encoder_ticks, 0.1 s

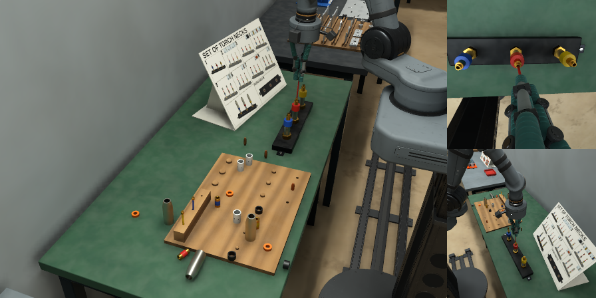R joints 42 -14 18 127 -10 39 -81, 429 -238 202, 0 0 -100, 68 -73 0, 7. Torso joints 872. Base. Camera 165 1161 892, 29 -76 -58, -93 -36 0
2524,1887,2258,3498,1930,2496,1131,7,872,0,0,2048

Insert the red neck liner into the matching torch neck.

2523,1888,2265,3503,1935,2479,1135,0,872,0,0,2048
